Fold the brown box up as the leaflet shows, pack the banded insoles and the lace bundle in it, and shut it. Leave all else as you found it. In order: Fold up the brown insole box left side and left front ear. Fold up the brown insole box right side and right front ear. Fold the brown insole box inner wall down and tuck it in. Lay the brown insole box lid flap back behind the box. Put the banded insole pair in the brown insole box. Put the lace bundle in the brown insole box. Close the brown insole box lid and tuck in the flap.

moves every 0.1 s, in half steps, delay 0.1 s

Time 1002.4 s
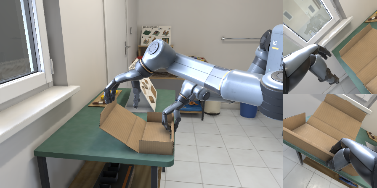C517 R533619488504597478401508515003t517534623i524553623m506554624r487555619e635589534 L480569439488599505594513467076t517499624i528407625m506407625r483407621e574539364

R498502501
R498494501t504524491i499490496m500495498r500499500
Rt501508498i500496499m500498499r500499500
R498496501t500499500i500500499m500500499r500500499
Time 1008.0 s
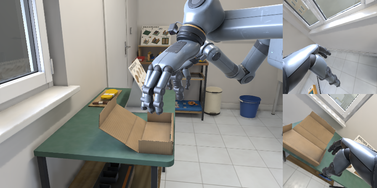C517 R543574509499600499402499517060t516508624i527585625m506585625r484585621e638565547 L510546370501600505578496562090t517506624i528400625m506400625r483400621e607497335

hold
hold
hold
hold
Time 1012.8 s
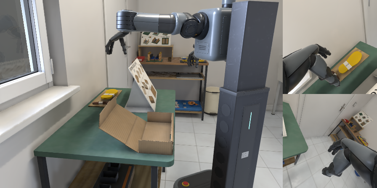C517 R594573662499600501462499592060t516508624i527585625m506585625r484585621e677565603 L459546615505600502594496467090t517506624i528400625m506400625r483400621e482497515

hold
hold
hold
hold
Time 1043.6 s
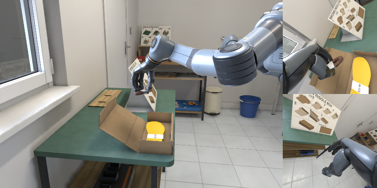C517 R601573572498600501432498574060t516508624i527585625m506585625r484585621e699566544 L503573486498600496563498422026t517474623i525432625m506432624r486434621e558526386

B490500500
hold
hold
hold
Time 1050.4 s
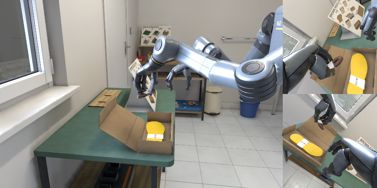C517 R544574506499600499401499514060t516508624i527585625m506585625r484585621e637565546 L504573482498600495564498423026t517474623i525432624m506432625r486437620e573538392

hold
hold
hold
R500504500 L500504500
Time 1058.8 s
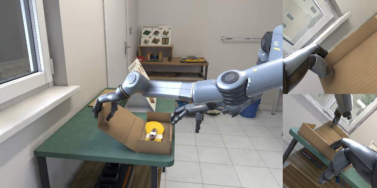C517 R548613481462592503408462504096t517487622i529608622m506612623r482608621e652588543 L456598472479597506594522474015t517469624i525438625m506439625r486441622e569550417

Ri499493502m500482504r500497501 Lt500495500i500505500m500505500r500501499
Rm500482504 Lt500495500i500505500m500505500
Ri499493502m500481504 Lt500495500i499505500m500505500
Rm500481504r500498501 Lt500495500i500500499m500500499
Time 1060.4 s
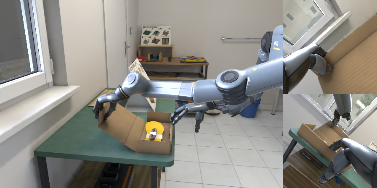C517 R548612481461592503408461504096t517487622i529603624m506608625r482607622e652588543 L456598472479598506594522474000t517458623i524445625m506446625r487445620e569549418

hold
Ri499488502
hold
hold
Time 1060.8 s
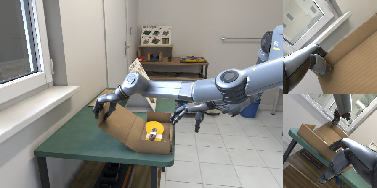C517 R548612481461592503408461504096t517487622i529602624m506607625r482607622e652588543 L456598472479598506594522474000t517458623i524445625m506446625r487445620e569549418

Ri499488503 L507492500500500503500
L520478498501500504500e502522444
L535466494500500507500
L547460493501500509500
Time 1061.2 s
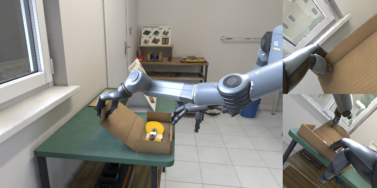C517 R548612481461592503408461504096t517487622i529602625m506607625r482607622e652588543 L460593471475597506593526474000t517458623i524445625m506446625r487446620e570553408

L553460491501500509500
L556462492500500507500
L557468491500500507500
L555474490502500506500t504477490i499516493m500508496
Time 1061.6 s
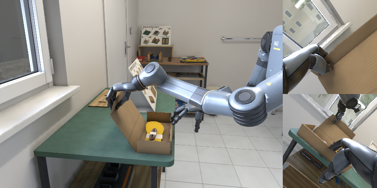C517 R548612481461592503408461504096t517487622i529602625m506607625r482607622e652588543 L472583469467594507591534474000t517458623i524445625m506446625r487446620e575560395

L537488493499502498500t501492497i500506498m500503499r500501500
Ri499489502 L518504497497502492500t500501500i500499500m500499500r500499500e498494487
L506512498496502488500m500498500r500498500
L505514496497502485500m500500499r500499500
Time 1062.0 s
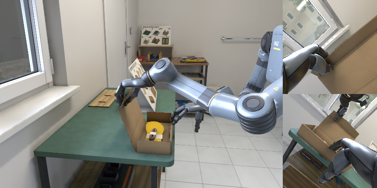C517 R548612481461592503408461504096t517487622i529602625m506607625r482607622e652588543 L479581468469595507591531473001t517460623i524442625m506444625r487445620e576560391

L502518496497502482500i500501500m500501500r500499500
L502520499498500480500t500504500i500498499m500497500r500496500
L507516500498500480500t500512500i501491499m500490499r499489501
Rm500480501 L515512497496500478500t500506500i500498499m500497499r500495500
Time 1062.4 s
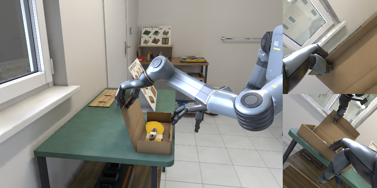C517 R548612481461592503408461504096t517487622i529602625m506607625r482607622e652588543 L481584467483598505594518472008t517464623i525439625m506440625r486440621e574559392

L522508496496500478500t500508500i501494499m500495499r499493500
L526506496496500478500i500496499m500498500
L531502495497500475500t500509501i501489499m500492500r499491500
L533494494496500474500t500513501i502484499m500489500r499489500
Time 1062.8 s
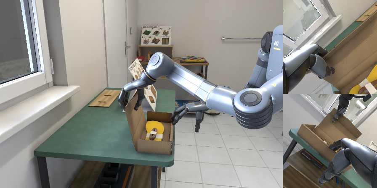C517 R548612481461592502408461504096t517487622i529601625m506606625r482607622e652588543 L489585466500600503596501471023t517472623i526431624m506433625r486433621e573557392

L534490495496500474500t500516500i502482499m500483499r499488501
Ri499489502m500482501 L536490496496500474500t500518500i501485501m500479499r499486501
L539488496495500469500t500519499i501487501m500478498r499483501
L546488496495500466500t500513500m500482499r499489500
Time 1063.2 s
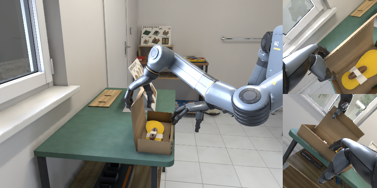C517 R548612481461592502408461504096t517487622i529601625m506606625r482607622e653588543 L500582464520598499594480472065t517492624i527410624m506410624r484415622e572555394

Rm500483502 L551494495495500466500m500495500r499488499
Ri499489503 L553500494495500466500t500503500m500502501r500495499
L551508492494500472500i500501501m500505501r500498499
Ri499490502 L547516493496500478500i500502501r500502500
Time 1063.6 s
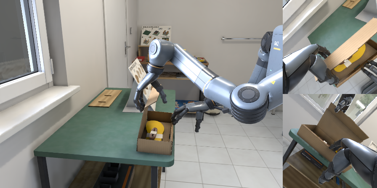C517 R548612481461592502408461504096t517487622i528600625m506606625r482607622e653588543 L514581463542591496587459473078t517499624i528404624m506405624r483405621e572556395

Rm500484502 L535520494498500484500
Ri499492501 L524518495499502491500i500504500m500502500e506508488
L510514497498502494500
Rm500485502 Lm500503501
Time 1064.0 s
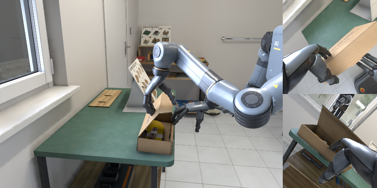C517 R548612481461592502408460504096t517487622i528600625m506605625r482607622e653588543 L521584461548587495584452473077t517500623i528407625m506406624r483407621e574558393

Ri499491502 Li500503501
Ri499490502m500486502
Ri499489502
Ri499490502 Lm500503500
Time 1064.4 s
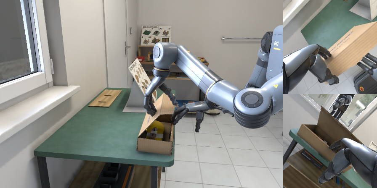C517 R548612481461592502408460504096t517487622i529601625m506606625r482607622e653588543 L521584461549587495583452473076t517500623i528408625m506406625r483407621e573558393

Li500501500
Rm500487502
hold
hold
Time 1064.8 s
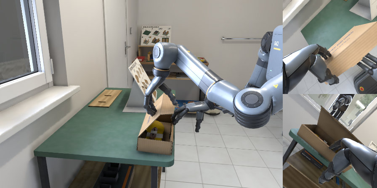C517 R548612481461592502408460504096t517487622i529601625m506606625r482607622e653588543 L521584461549587495583452473076t517500623i528408625m506407625r483407621e573558393

Rm500488502 L493508500t500497500m500503500r500502500
L490510503500500500500t500492500i499506500m500508500r501508500
L488512504t500488500i499510500m500512500r501512500
L490512503500500503500t500488500i499510500m500512500r501512500
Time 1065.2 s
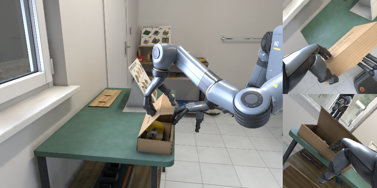C517 R548612481461592502408461504096t517487622i529601625m506606625r482607622e653588543 L519585462548587495584452473065t517493624i527413625m506411625r484414621e573558393

Rm500488502 L492514503500500507500t500496500i499509500m500511500r500505500
Rm500489502 L495514504503500510500t500497500i500503500m500505500r500504500
L500514503503500518500t500502500i500500499m500501499
L504514502503500525500t501492499i500504499m500502499
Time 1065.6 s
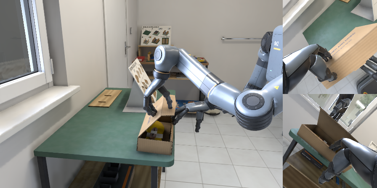C517 R548612481461592503408461504096t517487622i529601625m506606625r482607622e653588543 L519587462540592496588461472052t517487624i527419625m506418625r485421621e575560391

L508514504504500529500t501480497i499511498m500507498
L511516505505500534500t502468493i499518497m500510498
L511518505506500535500t502474494m500508499r500504500
L510518503506500535500t501492498i500506499m500502500
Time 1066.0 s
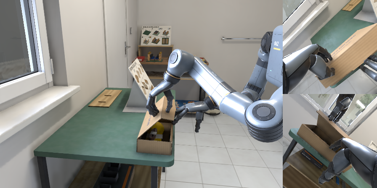C517 R548612481461592503408461504096t517487622i529603624m506608624r482607622e652589543 L520589463516599500595485472016t518463619i525433623m506427623r485422621e582566383

Rm500488502 L508520501506500535500t500508502i500496501m500498501
L506524501506500535500t499512504m500498501r500498500
Rm500487502 L504530502505500534500t499525505i501490502m500497501r500498500
R496504501500500500500 L494504502500500497500t499527504i501492501m500496501r500497500
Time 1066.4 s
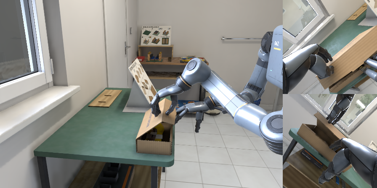C517 R548612481461592503408461504096t517487622i529604624m506609624r482607622e652588543 L520591464488599504595512472024t518467621i526428624m506425624r485424621e589570377

Rm500486502 L491498501497500482500t499529503
R494506502500500493500i499492502m500489501 Lt499521500
Ri500498500m500493500 L500500500
Ri500501500m500495500 Lt500504500
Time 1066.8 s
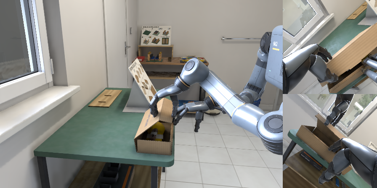C517 R548611481459591503409459503094t517487622i528593627m506601626r482607622e653589543 L520591464496600503596504472059t516497623i526422624m506422625r485422621e587569379

Ri500503499m500496500 Lt500493501
R498512504i500504499m500497500 L497504500501500502500t500488501i500500501
R499518506500502490500i500504499m500498500 L502514499502500513500t500487500i500501501
R499528508501502484500i500505499m500498500 L509526499504500526500t501489500
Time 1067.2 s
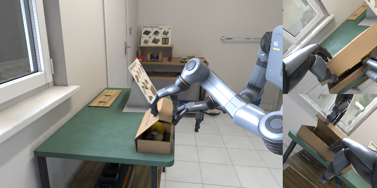C517 R548612481459591502409459504096t517487622i528595626m506603625r482607622e653589543 L520591464494600504596507472053t516491624i526421625m506422625r485422621e588569378

R499536508502502482500m500497500 L510532497505500534500t501492499
R498542511503502480500 L508532497505500534500t501494499
R494544512503502480500i500498500 L503534498504502526500m500501500
Rm500491502 L500532500503502518500i500504500
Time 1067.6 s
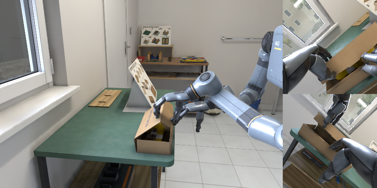C517 R549612481463593502407463503096t517487622i529602624m506611623r482607621e652588543 L521595463468594508590533472046t517482623i527418625m506420625r485422621e598574372

Ri499495501m500490503 L497528500500500507500i499506499
Ri499492502m500489503r500500499 Lm500504499
R491540511i499490503 L494520502499500498500t500501501i499508499
Ri499489503m500488503 Lt500502501i499509499m500505499
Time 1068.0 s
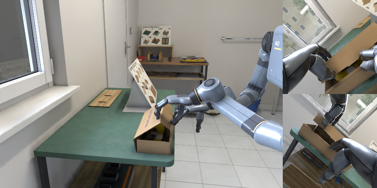C517 R549613481462592502408462503096t517487622i529602624m506610623r482607621e653588543 L521596463463592508588538473046t517481623i527418625m506419625r485422621e599576371

Rm500487503 Lt500502501i499509499m500505500
R491540511502504479500i499491502m500487503r500500501 Lt500503500i499510499m500506500
Ri499491502m500486503 Li499510499
Lt500503500i499510499
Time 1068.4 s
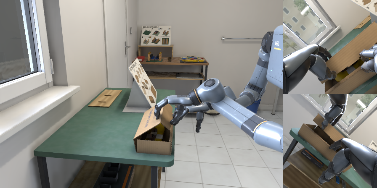C517 R549612481462592503408462504096t517487622i529601625m506610624r482607621e653589543 L521596463462592508588539473047t517483623i527419625m506420625r485422621e600576372

Ri499491502m500485503 Li499511499m500506499
Li499511499
Ri499491502m500485503 Lm500506499
Rm500484503 L497518500i499512499
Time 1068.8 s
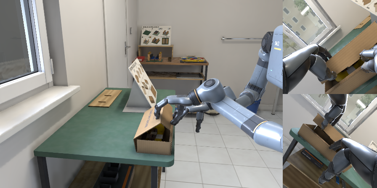C517 R549612481461592503408461504096t517487622i529601625m506609624r482607621e653589543 L521596463462592508588539473048t517485624i527420625m506421625r485422621e600576372

L496522501m500506499
L491526501500502500500i499512499
Rm500483503 L488532501501504504500i499512499
L487538499499504506500t500499500e509500491
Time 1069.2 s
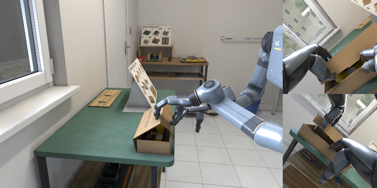C517 R549612481461592503408461503096t517487622i528600625m506609624r482607621e653589543 L520597463459591510586542472048t517486624i526422625m506423624r485422621e600576371

Rm500482503 L487540499m500505500e504500495
L487538499498502497500t500498500i499511498
L484526502497502490500t500504500i500501500m500492501r500495500
Rm500482503 L484526502495500476500i500499500m500490500
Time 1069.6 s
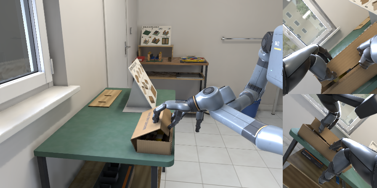C517 R549612481462592503408462503096t517487622i528600625m506608624r482607622e652589543 L518601464459591510586542470044t517486624i526426624m506425624r485421621e600576371

Ri499493501 L484526502494500467500t500505500i500498500m500490500
L487522502494500465500i500499500m500496500
Rm500482503 L491518501493500463500t500503500
Rm500482503 L496516501492500461500t500501500i500502500m500501500
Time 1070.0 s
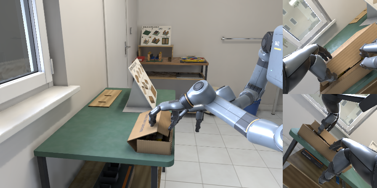C517 R548612481462592503408462504096t517487622i528599625m506608624r482607622e652589543 L518604463479597507593523470057t517490624i527418625m506416625r484417621e596574373

L500516500492500461500e467480516
L508518497492502461500t500499500m500504500
Ri499493501 L513520493492502461500m500507500
Ri499492502m500482503 L514522492493500463500t500499500i499508500m500509500
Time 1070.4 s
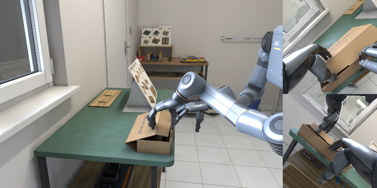C517 R548612481462592503408462504096t517487622i528599625m506608625r482607622e652589542 L521605462507600502595494469060t517490624i527415625m506412625r484417621e588569377

L511518492493500470500i499507500m500509500
L508518494495502479500i500502500m500508499
L503516498498500487500i500497500
Rm500481502 L503518500i500496500
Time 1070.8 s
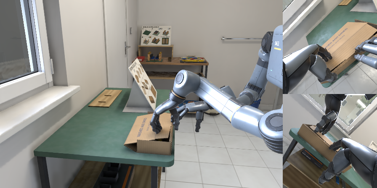C517 R548612481462592503408462503096t517487622i528599626m506608625r482607622e652589542 L524607461520598499593480469053t517490624i527421625m506420624r484417621e587568378

L500516500498500494500i500497500m500498500
Ri499493501 Li500498500m500496501
hold
hold
